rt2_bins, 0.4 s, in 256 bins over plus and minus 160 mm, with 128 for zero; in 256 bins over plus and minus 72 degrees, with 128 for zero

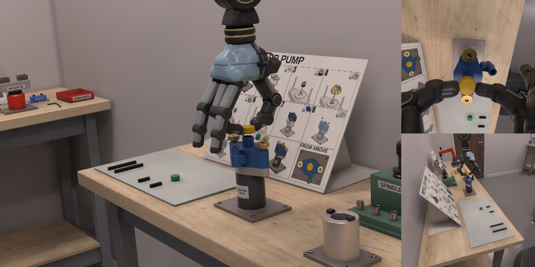R 683 -452 1013, 0 0 -100, -96 -27 0, 22, tips 0 -26 157, 30 95 176, 0 20 159, -30 94 176. Base. Camera 224 -1652 1334, 28 93 -24, 95 -31 -8

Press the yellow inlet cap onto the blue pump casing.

0 128 127 126 128 128 128 242 128 128 128 128 128 128 128 128 128 128 128 128 128 128 128
